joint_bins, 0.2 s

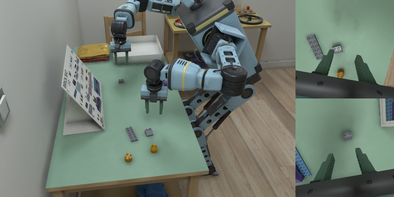R joints 134 11 -105 82 105 -79 -23, 541 -18 125, 0 0 -100, 100 2 0, 49. L joints 141 84 -110 115 -88 88 -73, 418 448 114, 1 -1 -100, -97 24 -1, 48. Torso joints 345. Base. Camera 559 1457 893, -9 -81 -57, -99 12 -1

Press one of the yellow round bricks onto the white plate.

128 128 128 128 128 128 128 113 123 134 134 95 129 131 85 112 128 128 128 128
